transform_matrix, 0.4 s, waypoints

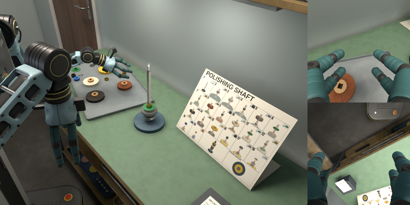R 339 -332 353, 0 0 -100, 0 100 0, 112, tips 19 -66 131, 19 66 131, -19 66 131, -19 -66 131. L 553 360 135, 86 1 -51, 1 -100 0, 49, tips 19 33 131, 19 -32 131, -19 -33 131, -19 33 131. Base. Camera 453 -816 812, 16 78 -60, 98 -20 0
right matrix: -1.000 0.000 -0.002 0.339 0.000 1.000 0.001 -0.332 0.002 0.001 -1.000 0.353; gripper: 0.112; thumb: 0.019 -0.066 0.131; index: 0.019 0.066 0.131; middle: -0.019 0.066 0.131; ring: -0.019 -0.066 0.131
left matrix: 0.512 0.013 0.859 0.553 0.011 -1.000 0.009 0.360 0.859 0.005 -0.512 0.135; gripper: 0.049; thumb: 0.019 0.033 0.131; index: 0.019 -0.032 0.131; middle: -0.019 -0.033 0.131; ring: -0.019 0.033 0.131
base: 0.000 0.000 0.000

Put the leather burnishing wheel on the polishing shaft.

right matrix: -1.000 0.000 -0.002 0.339 0.000 1.000 0.002 -0.332 0.002 0.002 -1.000 0.353
left matrix: 0.493 0.160 0.855 0.540 0.078 -0.987 0.140 0.413 0.867 -0.002 -0.499 0.084
